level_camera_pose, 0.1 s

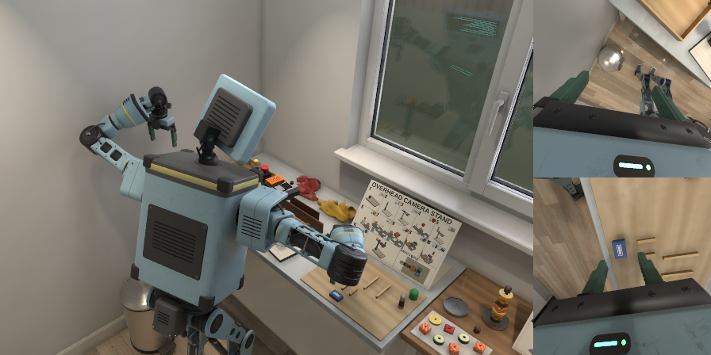R 269 1259 1227, 0 100 0, 70 0 71, 53. L -456 964 1759, -1 100 1, 88 1 -47, 110. Base. Camera 1370, 0 55 83, 100 0 0
R567815557500600500570500571053 L386741690499600501588501453110 B500500500

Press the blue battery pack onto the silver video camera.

R567820554500600500573500568053
